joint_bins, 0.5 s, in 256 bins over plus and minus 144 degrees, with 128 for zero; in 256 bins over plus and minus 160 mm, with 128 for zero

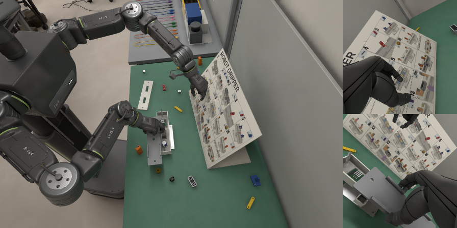R joints 82 32 -100 116 40 -73 78, 485 -36 160, 0 -5 -100, 96 27 -1, 53, tips 13 7 105, 20 72 105, 5 72 105, -9 36 47, -18 35 43. L joints 94 35 -109 75 90 -38 14, 659 151 200, 0 0 -100, -87 49 0, 16, tips 12 -19 105, 13 -59 106, 5 -36 62, -8 -34 55, -18 -33 50. Torso joints 799. Base. Camera 690 -424 912, -16 54 -83, 98 18 -7

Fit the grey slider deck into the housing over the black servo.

133 116 121 118 132 132 133 120 128 128 128 128 128 128 128 128 128 128 128 128 128 128 128 128 128 128 128 128 128 128 51 128 128 128 128 128 128 128 128 128 128 128 128 128 128 128 129 128 128 128
